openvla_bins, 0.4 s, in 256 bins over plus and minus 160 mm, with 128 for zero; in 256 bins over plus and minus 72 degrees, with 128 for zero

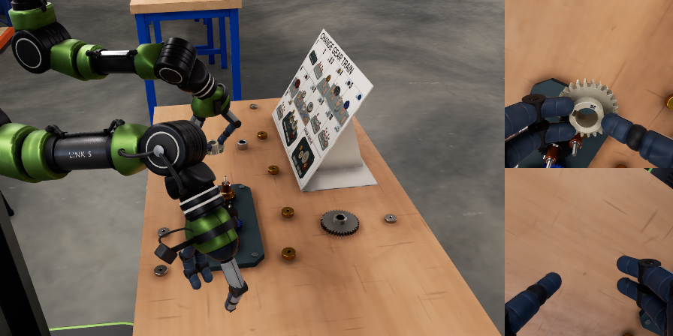R -57 187 770, 2 84 54, -67 -39 63, 52, tips 0 -35 145, 12 34 147, -12 34 147. L -91 -51 1187, 2 84 53, 88 -27 39, 21, tips 0 19 128, 12 -21 131, -12 -18 130. Base. Camera 698, -2 -85 -53

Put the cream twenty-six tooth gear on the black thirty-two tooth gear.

128 128 128 128 128 128 107 128 128 128 128 128 128 128 128 128 132 145 98 128 127 127 12 128 129 129 128 128 128 128 128 128 128 128 128
